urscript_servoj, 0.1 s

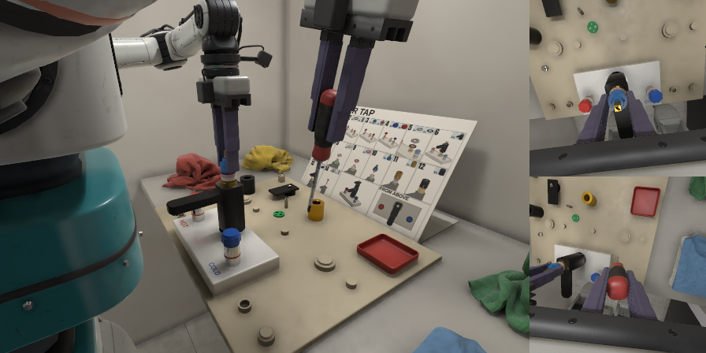R joints 114 42 -91 109 -63 87 -111, 395 -112 303, 0 21 -98, 0 -98 -21, 29. L joints 95 34 -83 124 99 -96 91, 333 98 204, 0 0 -100, 0 -100 0, 32. Torso joints 359. Base. Camera 117 -397 382, 49 79 -36, 85 -53 -2
servoj([1.9979, 0.7377, -1.5874, 1.9100, -1.1005, 1.5197, -1.9411]) # right
rq_move(198) # right
servoj([1.6526, 0.5885, -1.4444, 2.1607, 1.7237, -1.6735, 1.5833]) # left
rq_move(192) # left
set_torso([0.359])
set_base([0.000, 0.000, 0.0000])

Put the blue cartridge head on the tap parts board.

rq_move(254) # right
servoj([1.6574, 0.5901, -1.4394, 2.1583, 1.7312, -1.6780, 1.5806]) # left
rq_move(254) # left
set_base([0.000, 0.000, 0.0002])
